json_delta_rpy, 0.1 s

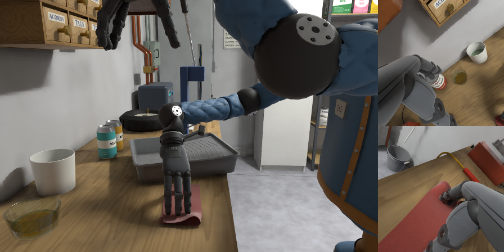R 531 13 16, 3 2 -100, -21 98 1, 96, tips 16 -11 122, 29 104 124, 6 107 125, -18 105 121. L 582 139 394, 0 0 -100, -100 0 0, 96, tips 17 13 122, 29 -106 123, 6 -107 125, -18 -107 121. Camera 460 645 365, 7 -97 -24, -100 -7 -1

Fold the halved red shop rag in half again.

{"right": {"position": {"x": -1.6, "y": 0.1, "z": 0.0}, "rotation": {"roll": -0.1, "pitch": -0.1, "yaw": -4.5}, "middle": {"middle_x": 0.0, "middle_y": 1.1, "middle_z": 0.4}}, "left": {"position": {"x": 0.0, "y": -0.3, "z": 0.1}}}
